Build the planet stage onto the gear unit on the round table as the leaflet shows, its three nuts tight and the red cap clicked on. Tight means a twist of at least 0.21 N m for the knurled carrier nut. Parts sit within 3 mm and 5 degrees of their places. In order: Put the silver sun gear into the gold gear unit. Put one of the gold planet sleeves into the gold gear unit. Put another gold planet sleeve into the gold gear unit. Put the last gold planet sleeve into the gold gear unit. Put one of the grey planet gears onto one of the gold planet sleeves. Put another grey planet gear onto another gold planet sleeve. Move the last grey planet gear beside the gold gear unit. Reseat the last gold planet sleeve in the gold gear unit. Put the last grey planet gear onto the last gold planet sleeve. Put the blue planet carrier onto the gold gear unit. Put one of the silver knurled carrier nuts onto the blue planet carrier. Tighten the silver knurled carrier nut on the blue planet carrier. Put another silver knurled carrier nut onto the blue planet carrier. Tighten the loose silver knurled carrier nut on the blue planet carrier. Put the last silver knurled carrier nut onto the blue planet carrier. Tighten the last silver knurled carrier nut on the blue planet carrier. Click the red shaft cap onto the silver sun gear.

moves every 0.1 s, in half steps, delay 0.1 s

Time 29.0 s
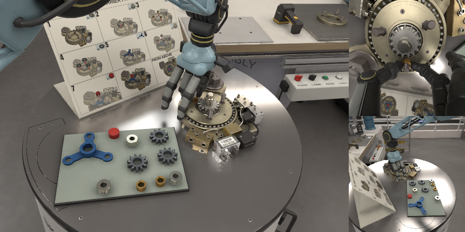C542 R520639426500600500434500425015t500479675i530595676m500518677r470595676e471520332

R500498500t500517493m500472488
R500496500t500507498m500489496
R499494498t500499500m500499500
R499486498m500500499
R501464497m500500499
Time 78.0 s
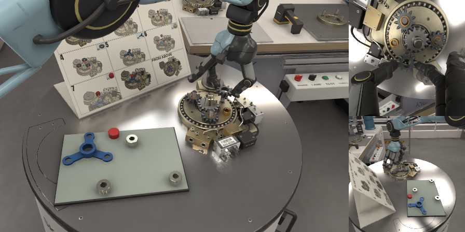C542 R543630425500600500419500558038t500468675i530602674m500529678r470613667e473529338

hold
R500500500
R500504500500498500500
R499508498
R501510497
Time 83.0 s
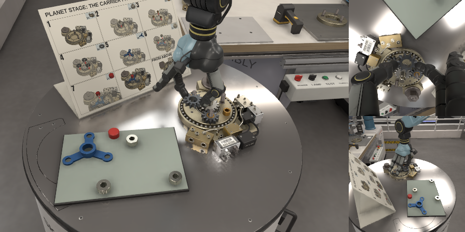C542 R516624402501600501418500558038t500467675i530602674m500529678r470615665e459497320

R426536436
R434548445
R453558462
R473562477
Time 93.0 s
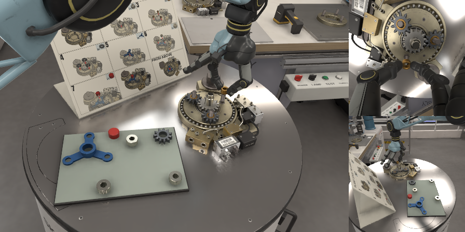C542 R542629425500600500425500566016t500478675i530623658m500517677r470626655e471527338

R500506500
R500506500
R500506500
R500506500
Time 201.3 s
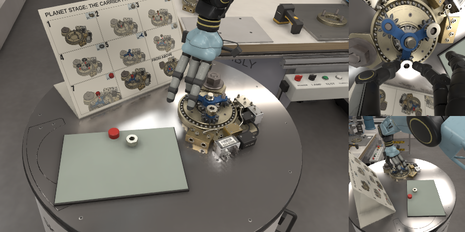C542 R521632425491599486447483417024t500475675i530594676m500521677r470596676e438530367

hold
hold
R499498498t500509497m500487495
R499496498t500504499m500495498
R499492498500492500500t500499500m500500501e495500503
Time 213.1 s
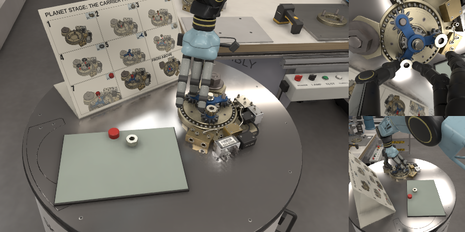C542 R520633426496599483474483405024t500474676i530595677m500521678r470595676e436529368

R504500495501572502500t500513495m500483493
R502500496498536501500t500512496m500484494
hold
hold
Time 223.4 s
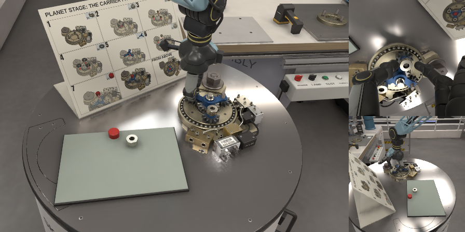C542 R520633425506598517531482593035t500469676i530621660m500528678r470624657e457505333

R497498499500512500500t500505500m500494500
R500500500500520500500t500506500
R500500500500544500500t500506498i500503497m500492497r500498502
R498500501500570500500t500511496i500499500m500483493r500494505
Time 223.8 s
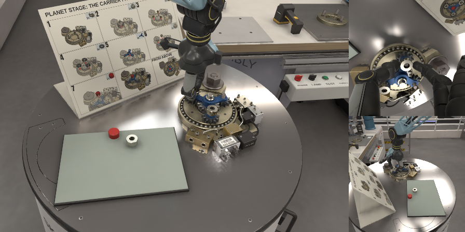C542 R520633425507598516542483589027t500473676i530620661m500524679r470624657e456504334

R498500501500584500500t500512495i500495504m500480492r500493506
R498498501500588500500i500494505r500492506
R498498501500588500500t500513496i500495504m500479492r500492506
R498498501500590500500t500514495i500496502m500478491r500492506
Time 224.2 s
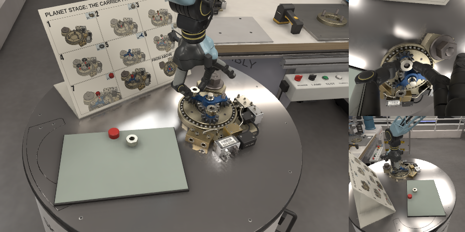C542 R521633425514599509584483551024t500474675i530613667m500522678r470616663e446504343

R498498501500590500500i500497502m500477491r500492505
R498498501499592498500i500498502m500478491r500492505
R501498502499592498500i500494503r500492505e457536555
R501498502499594498500i500497502m500479492r500492505
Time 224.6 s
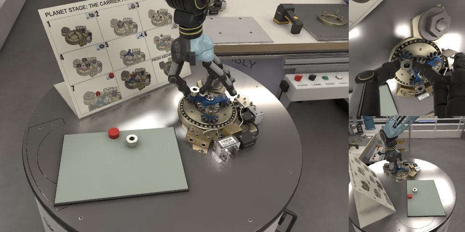C542 R520633425517599498598483490024t500474675i530610669m500522678r470607670e437508353

R501498502500594500500i500499500r500492504
R502498499500596500500i500505497r500493503
R502498499500596500500
R502498499500596500500r500496502
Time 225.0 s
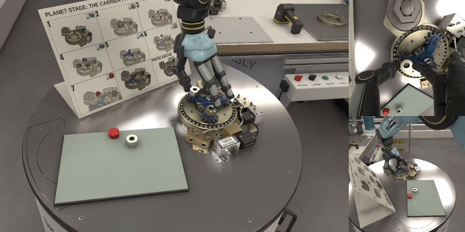C542 R520633425512599488570483430024t500474675i530604673m500521678r470597675e432517362

R503498498500594500500
R503498498500594500500
R503498498500596500500
R503498498500596500500
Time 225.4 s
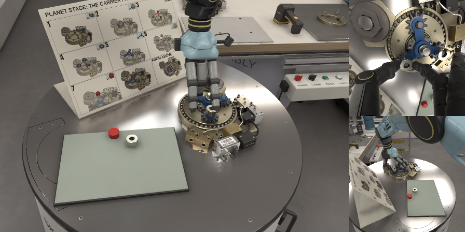C542 R520633425502599483511483402024t500474675i530608671m500521678r470594676e433526368

R503498498499596503500
R505498497501596502500
R504498495500578500500t500514496m500481493
R501498494500544500500
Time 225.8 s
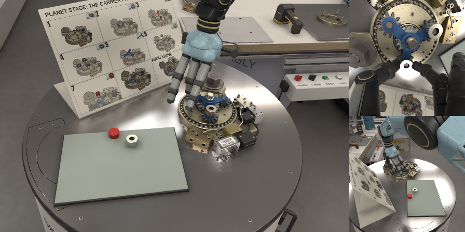C542 R521633426491599486447483417024t500474675i530608671m500521678r470594677e437532369

hold
Rt500513496m500483494
R499498498500500500500m500484494
hold
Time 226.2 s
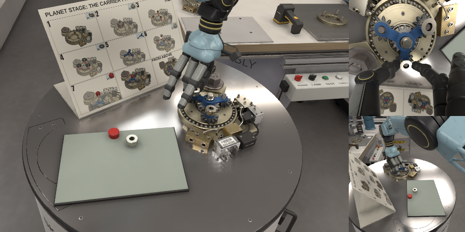C542 R521633426489599487438483423024t500474676i530608671m500520678r470594677e438532369

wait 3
Rt500512496m500485494
Rt500506498m500493497
R499496498500498500500t500499500m500500501
R499494498500492500500m500501500
R499492498500480500500
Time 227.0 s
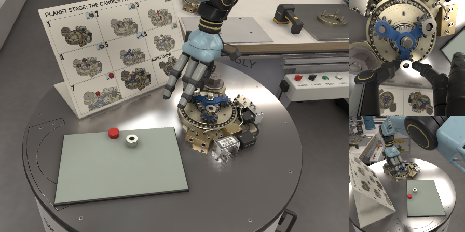C542 R521633426490599487439483423026t500472676i530608671m500522678r470594677e438532369

R498490497500450500500t500499500m500501499
R498490497500420500500
R498490497500404500500t500496500m500504500
R497498499497402499500m500503500
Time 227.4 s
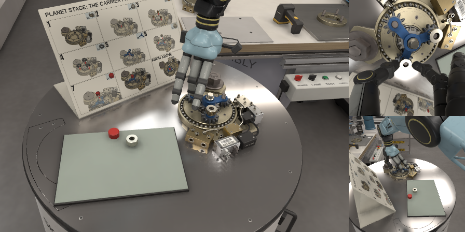C542 R521631425495599484475483405029t500471676i530608671m500523678r470594677e437530368

R497510499497402499500i500501499m500503500r500502499
R497518499499408498500t500500499i500508494m500503500r500516492
R499514498500440500500t500502499i500511492r500517491
Rt500502500i500511492r500516490
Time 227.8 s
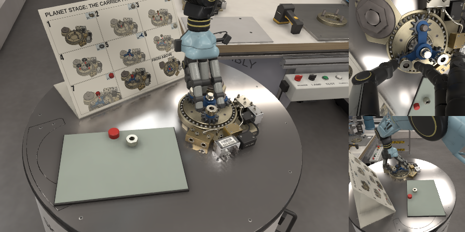C542 R521633425506598484539483409035t500468676i530609670m500527678r470603673e434524366

Ri500506495r500514490
Ri500509492r500513490
Ri500507494r500510492
Ri500507494
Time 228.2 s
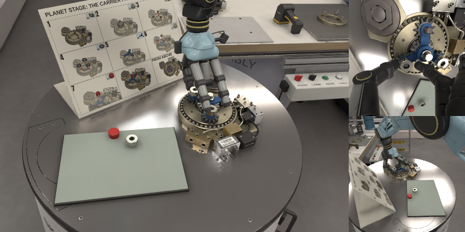C542 R521634425507598484542483411035t500470676i530620661m500528678r470620661e434523366

Rt500503500m500497500r500503497
R499498498502504499500t500505500m500495500
R499498498502506499500t500505500
R499498498500506500500t500501500m500495500
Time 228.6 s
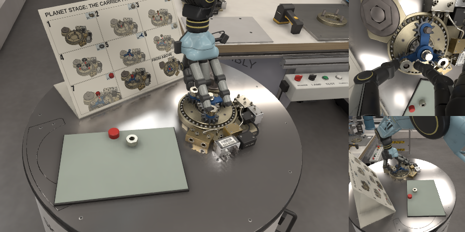C542 R521633425507599485541483410029t500472676i530624657m500525678r470624657e434523366

R501500497500506500500t500499500m500495500
R502500499500508500500t500506498i500499501m500493498r500499501
R499498498500514500500t500517494i500495505m500479491r500495504
R500500500500522500500t500527489i500493506m500466483r500493506
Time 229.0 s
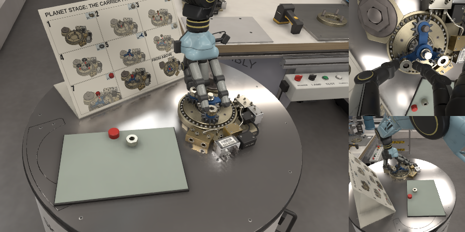C542 R521633425506599484536483408026t500472676i530624657m500521678r470624657e434523366

R499498498500530500500t500529488i500492506m500463481r500492506
R499498496500532500500i500491507m500462480r500492506
R499498496500534500500i500494504r500492506
R499498496500534500500i500497502r500492505
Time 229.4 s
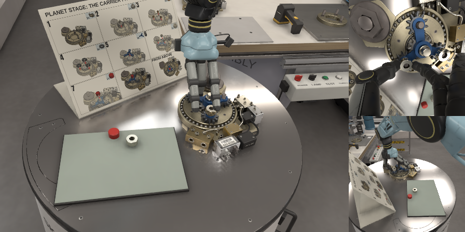C542 R520634425503599483517483403023t500474675i530611668m500520677r470615664e434525367

R499498496498530501500r500492505
R498498494498522501500i500502499r500492505
R498498494498516501500r500492505
R499498498500498500500r500492504
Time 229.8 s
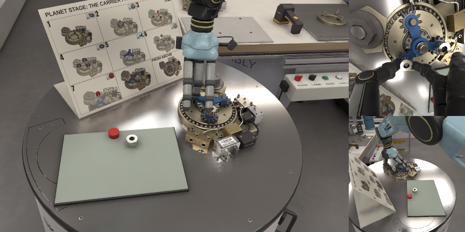C542 R520634425500599483500483401023t500474675i530606671m500520677r470605671e435527368

R502498499r500492504
Rr500493503
hold
hold
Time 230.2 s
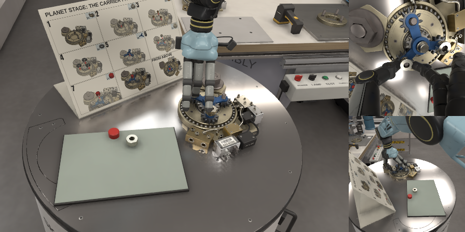C542 R520634426500599483502483401022t500475675i530608670m500520677r470596675e435527368

R503498498500506500500
R503498498500510500500t500526489m500464481
R503498498500508500500
hold
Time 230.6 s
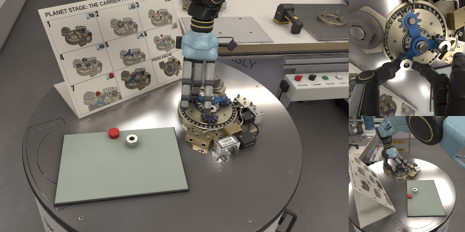C542 R520634426499599483498483401022t500475675i530608670m500520677r470595676e436528368

hold
R502496496t500520493m500472488
R502494496t500507498m500490497
R502492496t500499500m500500501
R502486496m500501500
R499466496499498498500t500500499
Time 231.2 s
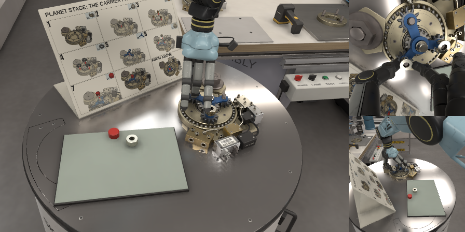C542 R520633426499599483497483401025t500473676i530608670m500521678r470595676e436528368

R494448492500492500500t500501499m500501499
R480452477502466499500t500499499i500501499m500503499r500502499
R465472463504442499500t500496500i500507495m500507500r500512494
R454486454504426499500i500509493m500507500r500520489
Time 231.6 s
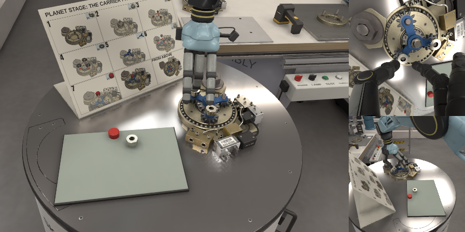C542 R519626423501599484506484402027t500472675i530608670m500522677r470595676e433521365

R455490451503424501500i500510492m500505501r500517490
R455494451502424503500i500509492r500514491
R456496452502424503500i500511491r500511492
R458496451502424503500m500501500r500509493
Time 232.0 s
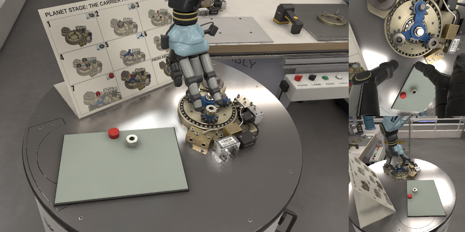C542 R510624414507599489556487418037t500468675i530615665m500529678r470615665e425503355

R457498450502424503500i500508493r500506495
R458500451502424503500i500503497
R456502452501424504500
R458502451501424504500
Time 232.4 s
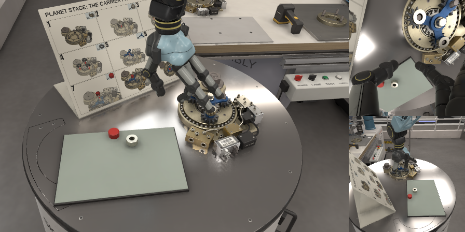C542 R501624405509600496591490459038t500468675i530624657m500530678r470624657e424490342

R458504451500424507500
R458506451500426507500
R459508453499426506500
R459510453496424505500
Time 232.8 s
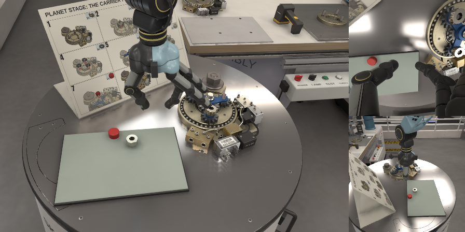C542 R493624395506600501599494512038t500468675i530624657m500530678r470625657e426482329

R459512453496424505500
R459520453496426505500
R461526456496430505500
R469536465496444505500
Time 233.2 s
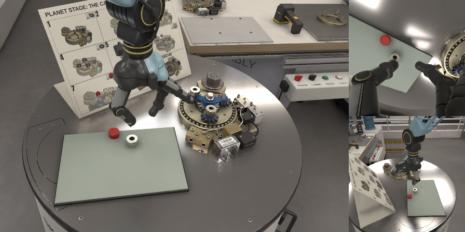C542 R484627386503600501579497561038t500468675i530624657m500530678r470625657e428478320

R480540477498464504500
R491530489498484501500
hold
R498500501500500500500
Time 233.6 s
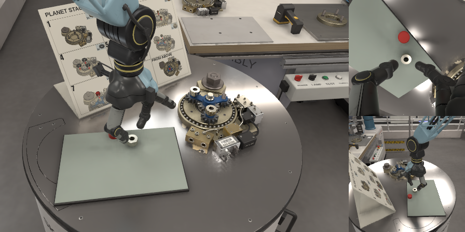C542 R479634380500600500558500582038t500468675i530624657m500530678r470625657e431479318

hold
hold
hold
hold
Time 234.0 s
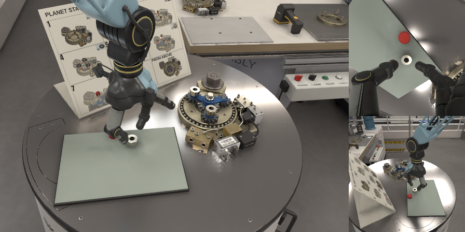C542 R479634380500600500558500582038t500468675i530624657m500530678r470625657e431479318

R500498500
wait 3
R498512501
R498524501
R498528501
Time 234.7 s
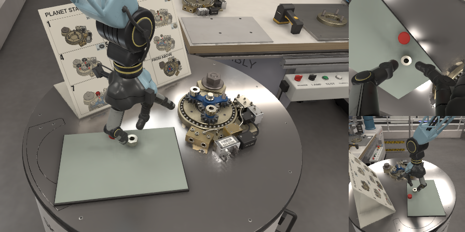C542 R479636381500600500558500582038t500468675i530624657m500530678r470625657e432479318

R500524500
R499518498
R500514500
R500508500
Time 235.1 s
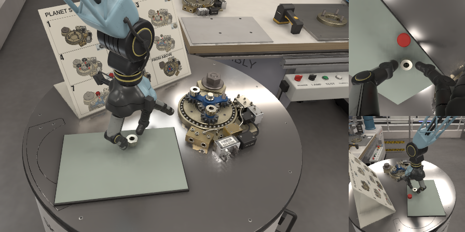C542 R479640381500600500558500582038t500468675i530624657m500530678r470625657e434481321

hold
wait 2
Rt500503500m500497500
R501498497t500504500m500495500
hold
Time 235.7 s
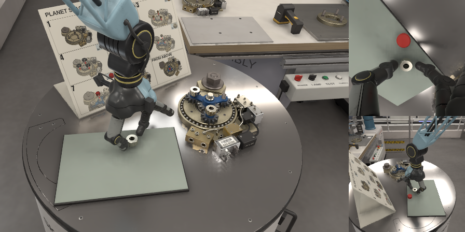C542 R479641381500600500558500582037t500469675i530624657m500529678r470625657e434482322

Rt500504500m500495500
R500500500t500504500m500495500
Rt500504500
Rt500503499m500494498
Rt500513496i500494505m500479492r500495504
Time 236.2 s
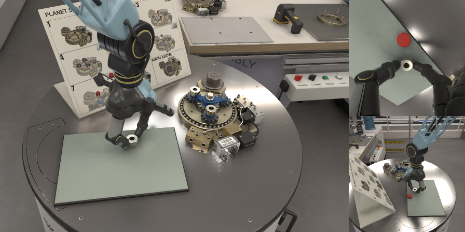C542 R479641381500600500558500582026t500473676i530624657m500523678r470625657e434482321

Rt500521491i500493506m500467484r500493506
Ri500492506r500493506
R500484500t500520492i500492506m500470486r500492506
R503458501500498500500t500519493i500492506m500471487r500492506
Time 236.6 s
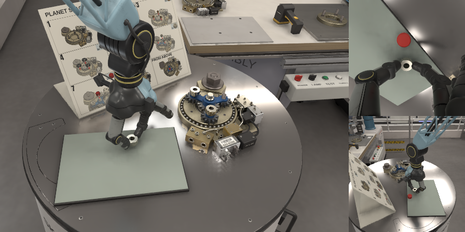C542 R479641381500600500558500582022t500475675i530618662m500521677r470619662e434482321

R521438513500480500500i500492505m500472488r500492506e487482477
R548434533500454500500t500518494i500492505r500492505
R575446551500432500500i500492505r500492505
R586462556498424501500i500492505m500473488r500494504
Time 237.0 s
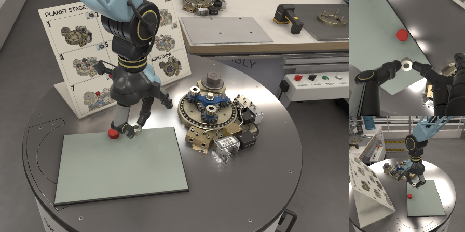C542 R483630384500600500545500589023t500475675i530608669m500521677r470609669e433479318

R586474556498422501500t500517494i500492505m500473489r500493504
R586482556499420498500i500493504m500474489r500496502
R587486557501420497500t500516494m500475489r500498501
R587490557502422499500i500498501m500475490r500498501
